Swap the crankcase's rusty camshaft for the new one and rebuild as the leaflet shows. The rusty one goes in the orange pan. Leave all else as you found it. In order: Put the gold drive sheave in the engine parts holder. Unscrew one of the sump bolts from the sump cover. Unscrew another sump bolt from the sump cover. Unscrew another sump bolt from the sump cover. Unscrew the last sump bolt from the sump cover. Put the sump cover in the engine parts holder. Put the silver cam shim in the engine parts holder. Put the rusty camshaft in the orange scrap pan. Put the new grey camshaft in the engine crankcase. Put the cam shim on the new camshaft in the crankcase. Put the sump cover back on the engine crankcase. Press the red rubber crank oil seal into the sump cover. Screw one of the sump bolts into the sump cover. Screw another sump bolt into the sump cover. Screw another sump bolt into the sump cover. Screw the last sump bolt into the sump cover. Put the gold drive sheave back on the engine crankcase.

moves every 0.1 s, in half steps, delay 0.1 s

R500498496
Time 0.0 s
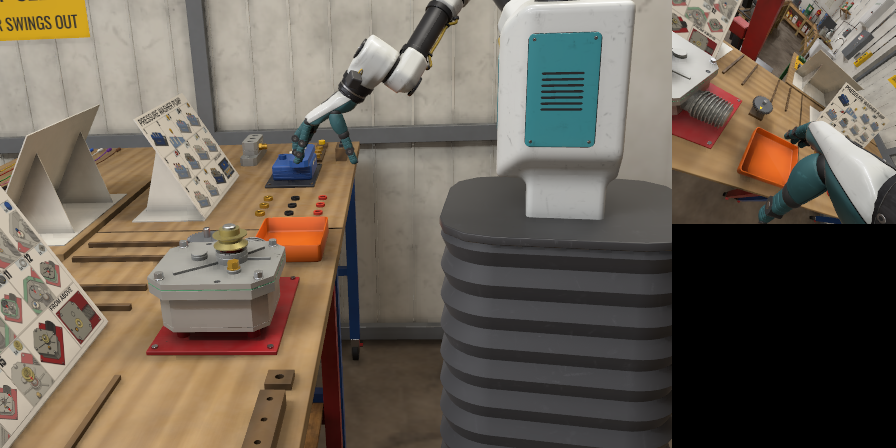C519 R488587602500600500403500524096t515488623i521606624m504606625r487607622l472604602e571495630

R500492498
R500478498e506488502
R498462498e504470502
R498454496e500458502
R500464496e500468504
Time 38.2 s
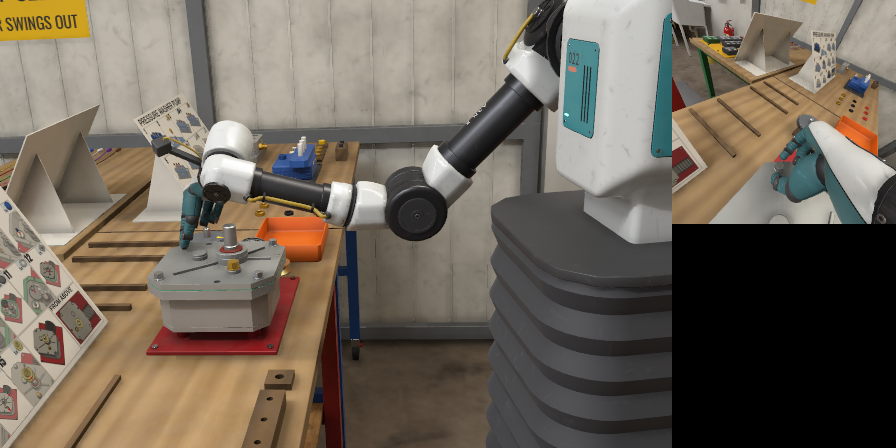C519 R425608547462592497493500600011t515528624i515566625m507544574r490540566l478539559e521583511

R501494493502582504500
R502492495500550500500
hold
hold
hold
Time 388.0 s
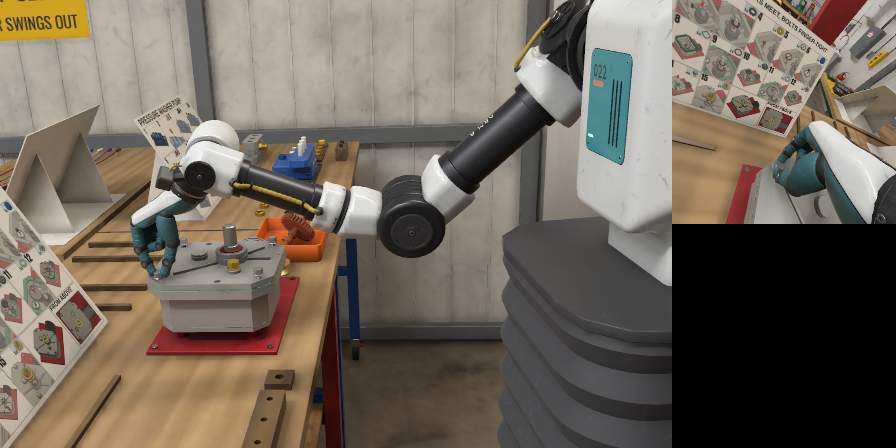C519 R422608512495599491410500544000t515536624i516559625m506544565r490540558l479540552e522584494

R510498497477616526500
R508498494486616527500
R507498492493614523500i502485494r500501499l500501499
R505498491499608516500
R503496492502596508500
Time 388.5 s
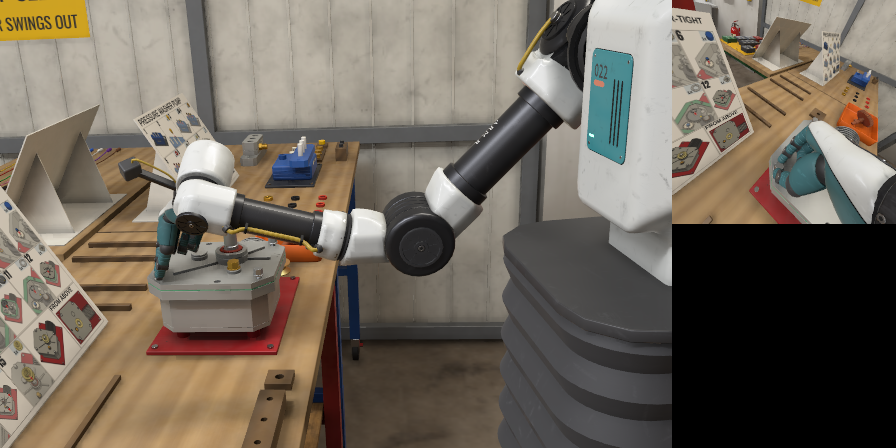C519 R422608512462592497493500600001t515536624i516558625m507545563r490542556l478541551e519583478

R501496493501574502500
R500494496500550500500
R501494497500526500500
R502494499500510500500
hold
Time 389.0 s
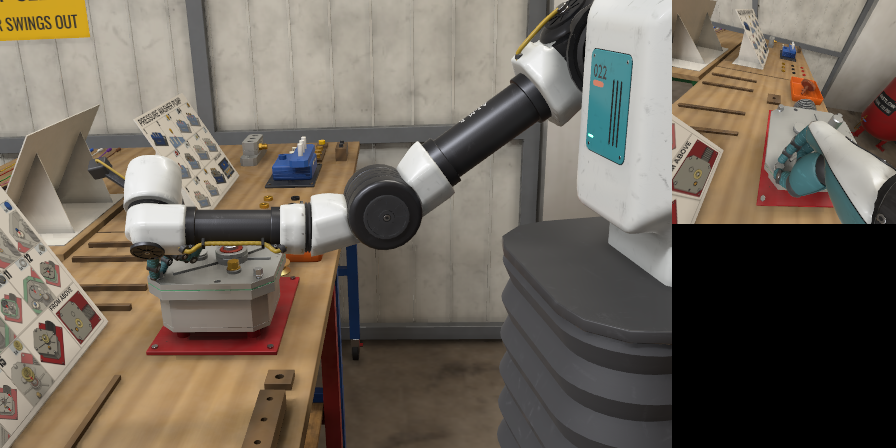C519 R422608511463592516539500592001t514536624i516558625m507545563r490542556l478542551e510572473

hold
Rt503511497i502490497r500501500
R502496499t501503499i501498499r500501500
R504496500501492502500t500499500i500502500r500499500
R504496500501480502500t500497500i499503500r500499500
R504498503500454500500t500495500i499505500m500500501r500499501l500500501
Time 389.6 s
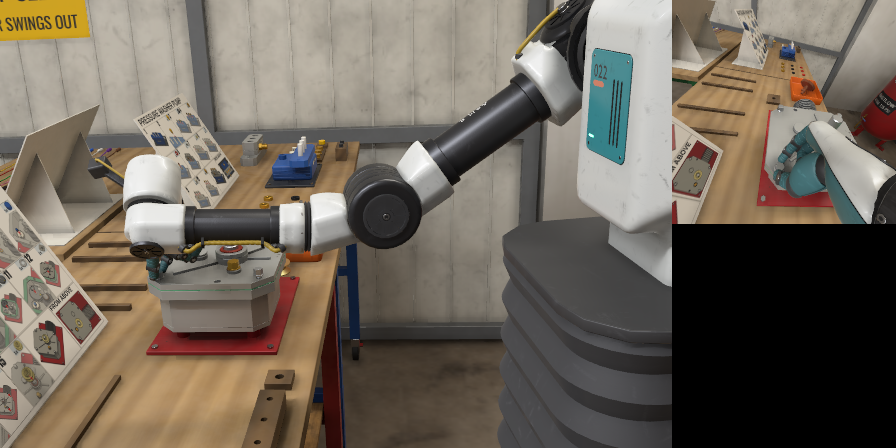C519 R422608511463592515537500593004t514534624i516560625m507545563r490542556l478542551e510572473

R504498503499430498500t501494500m500498504r500499504l500499503
R503498505499408494500t501496500m500497506r500499503l501497504
R501494506501396488500m500500505r500499506l500499504
R498492505507388481500i500501500m500500503l500500502
R496494500513386476500m500500502r500500504l500500502
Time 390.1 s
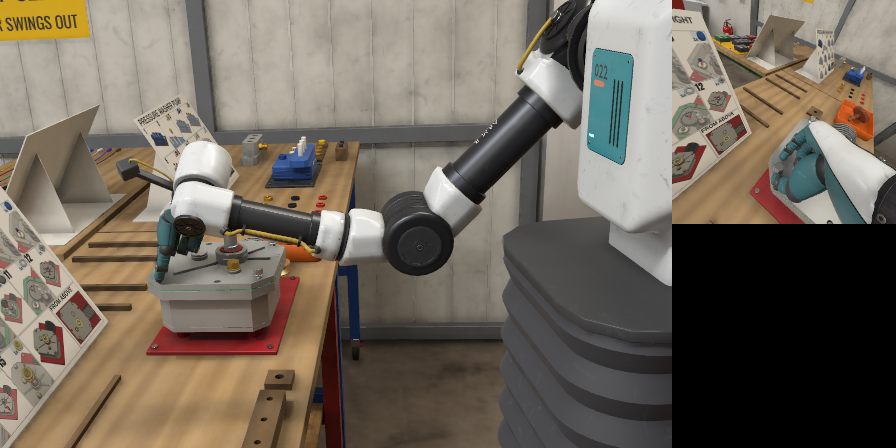C519 R422608512467594490470500595011t514528624i515565625m507544569r490540562l478540555e521586481

R494494496523386474500m500500502
R493494495529386473500m500500502r500500502l501500502
R497494493536388478500m500500502
R498494492543386484500m500500502l500500502
R504498489546388494500m499500502r500500501
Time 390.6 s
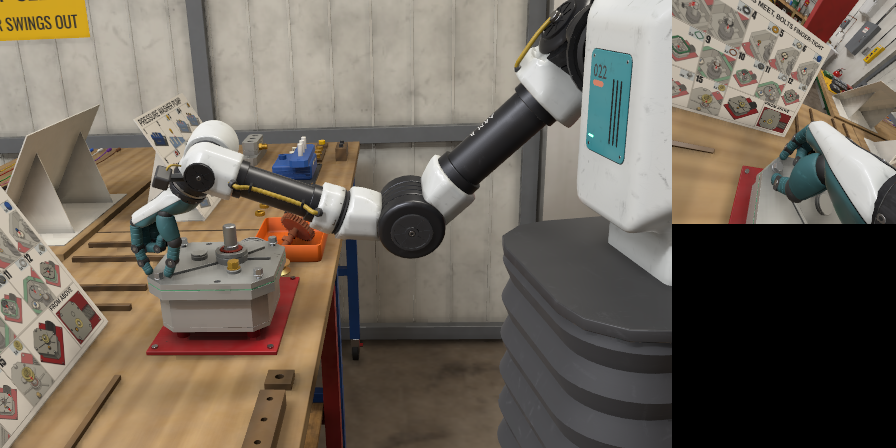C519 R422608512500600500402500521011t514528624i515566625m507543572r490540565l479540558e521583494

R505496493545388501500m499500502
R508498494540388510500l501500501
R509496496534388515500
R511498499527386518500
R510500502519388517500
